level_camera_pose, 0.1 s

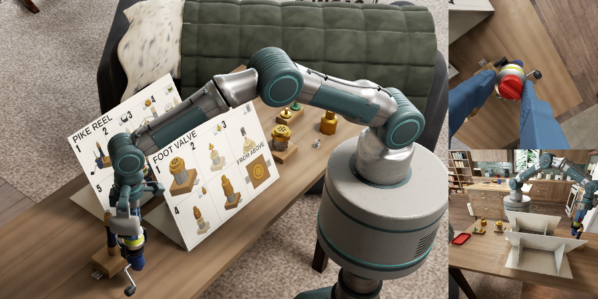R -191 1204 1060, 0 100 -7, 0 -7 -100, 43. Base. Camera 1410, 2 66 75, 100 -3 0
R452801515500600493500493400043 B500500500

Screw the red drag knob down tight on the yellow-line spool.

R455801516504600493552492415043
